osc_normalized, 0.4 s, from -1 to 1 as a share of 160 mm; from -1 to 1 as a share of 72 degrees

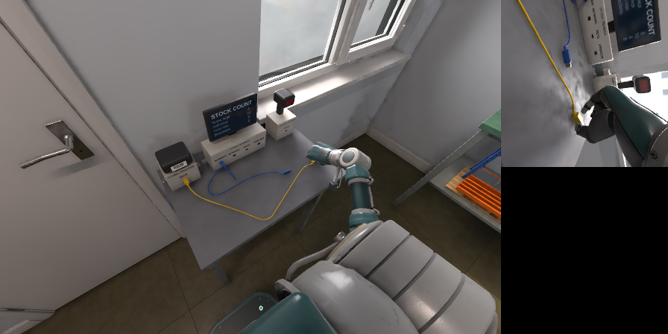R 421 -575 25, 33 -44 -83, 88 46 11, 12, tips 15 28 124, 16 66 126, 7 43 74, -10 40 66, -22 39 60. Base. Head -33 52. Camera 114 -46 673, 52 -33 -79, -55 -84 0

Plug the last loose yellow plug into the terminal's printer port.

[-0.006, 0.008, -0.052, -0.072, -0.033, 0.003, 0.76, 0.000, 0.000, 0.000, 0.000, 0.000, 0.000, 0.000, 0.000, 0.000, 0.000, 0.000, 0.000, 0.000, 0.000, 0.000, 0.000, 0.000, 0.000, 0.000, 0.000]
